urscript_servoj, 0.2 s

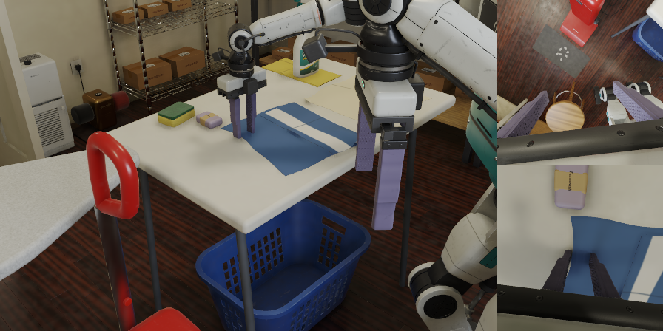R joints 85 29 -107 36 -77 75 -123, 621 -361 14, 0 0 -100, -77 -64 0, 37. L joints 100 62 -72 102 -79 115 -137, 419 337 282, 0 0 -100, 0 -100 0, 128. Torso joints 329. Camera 561 945 687, 3 -86 -51, -100 -2 -3
servoj([1.4875, 0.4992, -1.8727, 0.6279, -1.3357, 1.3139, -2.1533]) # right
rq_move(182) # right
servoj([1.7518, 1.0805, -1.2571, 1.7746, -1.3750, 2.0125, -2.3881]) # left
rq_move(0) # left
set_torso([0.329])

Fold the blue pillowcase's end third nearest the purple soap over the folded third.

servoj([1.4965, 0.6675, -1.8423, 0.8641, -1.3369, 1.1769, -2.1036]) # right
rq_move(190) # right
servoj([1.7516, 1.0789, -1.2577, 1.7714, -1.3761, 2.0130, -2.3893]) # left
